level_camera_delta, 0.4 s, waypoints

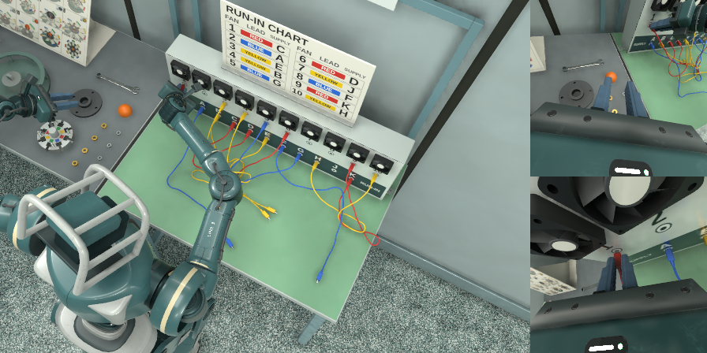R -210 1440 987, 1 61 79, 77 50 -40, 11. L -533 1382 897, 69 53 49, 58 0 -81, 24. Base. Camera 1593, 4 90 43, 100 -4 0

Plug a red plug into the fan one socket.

R505500509501500500489 L500501501500500500501 B500500500
